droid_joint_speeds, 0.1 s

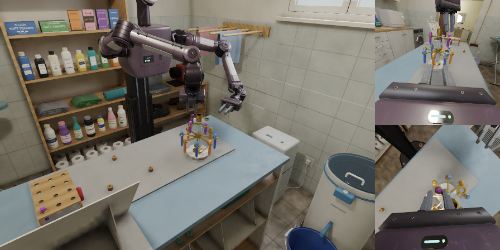R joints 111 8 -125 65 -66 52 9, 546 -43 1053, -27 21 -94, 65 76 -2, 25. L joints 70 62 -114 82 21 52 -109, 536 190 975, 25 -95 -16, -97 -25 0, 25. Torso joints 792. Base. Camera 1290 -660 1521, -68 54 -49, 62 79 1

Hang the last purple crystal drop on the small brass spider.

[0.14, 0.66, 0.10, 0.45, -0.26, -0.58, 0.71, 0.77, 0.00, -0.02, 0.00, -0.01, -0.01, -0.01, 0.00, 0.77, 0.000, 0.000, 0.000, 0.00]
